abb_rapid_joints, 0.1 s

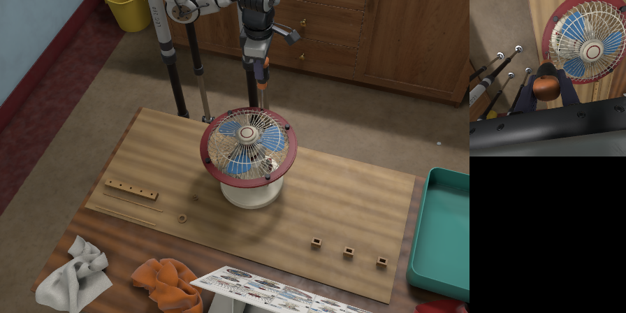R joints -96 105 58 102 -114 -116 -103, 549 286 376, 1 0 -100, 100 -7 1, 31. Torso joints 685. Base. Camera 1413 461 1297, -54 -17 -83, -19 98 -8
MoveAbsJ [-95.7,104.6,57.7,102.1,-113.6,-116.4,-102.6], vmax, fine, tool0;
g_MoveTo 30.9;
Set_torso [684.8];
Set_base [0.0,0.0,0.0];

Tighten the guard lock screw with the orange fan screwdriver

MoveAbsJ [-95.3,104.5,58.1,101.8,-113.8,-116.7,-78.8], vmax, fine, tool0;
g_MoveTo 0.0;
Set_base [-0.1,0.0,0.0];
